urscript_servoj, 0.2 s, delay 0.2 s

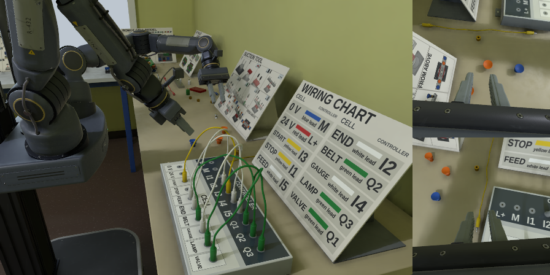R joints 17 13 13 138 33 -9 -64, 418 -198 926, 59 19 -78, 30 -95 0, 23. L joints 30 72 71 74 -51 65 -56, 588 48 923, 3 -64 -77, -100 -4 0, 26. Torso joints 504. Base. Camera 276 -983 1267, 23 88 -42, 97 -25 0
servoj([0.2986, 0.2271, 0.2282, 2.4144, 0.5741, -0.1633, -1.1150]) # right
rq_move(201) # right
servoj([0.5294, 1.2626, 1.2325, 1.2834, -0.8877, 1.1262, -0.9721]) # left
rq_move(194) # left
set_torso([0.504])
set_base([0.000, 0.000, 0.0000])

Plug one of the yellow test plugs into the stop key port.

servoj([-0.3315, 0.2733, -0.4185, 2.3540, 0.9894, -0.0060, -1.4243]) # right
rq_move(212) # right
set_base([0.000, 0.000, -0.0002])
